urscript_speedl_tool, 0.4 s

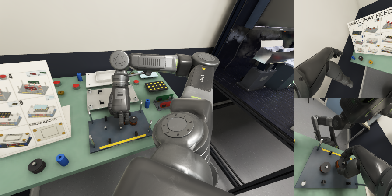R -48 406 313, 0 100 0, 9 0 -100, 28, tips 15 24 124, 24 67 126, 6 67 125, -10 43 55, -22 42 51. L -463 173 -26, 0 100 0, 92 0 -39, 96, tips 15 12 123, 21 -106 124, 4 -106 125, -13 -107 122, -28 -104 102. Base. Head -67 40. Camera 487, 7 67 74, 99 -11 0

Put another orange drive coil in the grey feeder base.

speedl(in_tool([-0.030, 0.016, 0.046, 0.00, 0.00, -0.05]), a=5) # right
rq_move(221) # right
set_thumb([0.000, 0.000, 0.000]) # right
set_index([0.000, 0.000, 0.000]) # right
set_middle([0.000, 0.000, 0.000]) # right
set_ring([0.000, 0.000, 0.000]) # right
set_little([0.000, 0.000, 0.000]) # right
speedl(in_tool([0.000, -0.001, 0.000, 0.00, 0.00, 0.00]), a=5) # left
rq_move(0) # left
set_thumb([0.000, 0.000, 0.000]) # left
set_index([0.000, 0.000, 0.000]) # left
set_middle([0.000, 0.000, 0.000]) # left
set_ring([0.000, 0.000, 0.000]) # left
set_little([0.000, 0.000, 0.000]) # left
set_base([0.000, 0.000, 0.000])
set_head([0.00, 0.00])
